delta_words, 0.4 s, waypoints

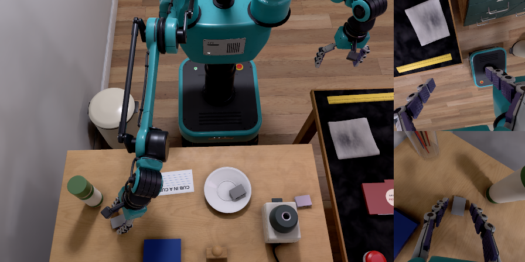R -265 1009 188, -47 87 -18, -37 0 93, 56. L 444 921 682, 0 100 0, -100 0 -2, 116. Camera 1040, -3 90 43, 100 3 0

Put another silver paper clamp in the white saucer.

R down 6 tipaway 0 L right 0
